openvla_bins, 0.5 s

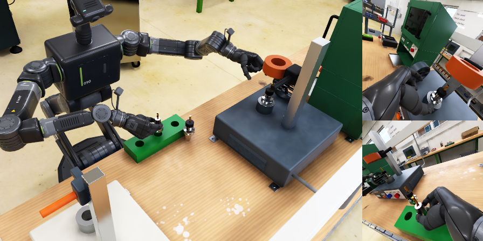R -91 11 1248, 61 -2 79, 69 50 -52, 7, tips 16 31 124, 16 62 125, 6 45 63, -10 43 56, -22 42 50. L 312 -188 1311, 35 89 -28, -91 25 -32, 45, tips 16 -5 125, 15 -88 126, 7 -43 74, -10 -40 66, -21 -39 59. Camera 962, 6 -73 -68

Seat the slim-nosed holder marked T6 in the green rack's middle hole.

128 135 135 128 128 128 0 128 128 128 128 128 128 128 128 128 128 128 128 128 128 128 128 128 128 128 128 128 120 128 128 128 128 128 128 128 128 128 128 128 128 128 128 128
